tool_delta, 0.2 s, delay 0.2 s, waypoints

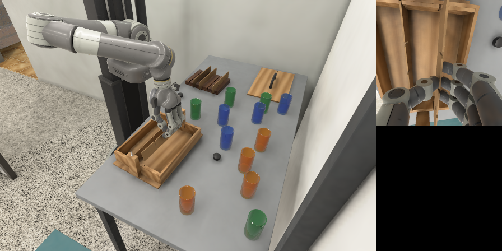R -78 621 690, 5 98 -18, 85 -14 -50, 0, tips 0 -11 174, 30 10 178, 0 9 178, -30 9 178. Base. Camera 741, 0 66 75, 100 0 0

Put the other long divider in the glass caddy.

R501499510500500499500t500520489i500486494m500487495r500488495 B501500500
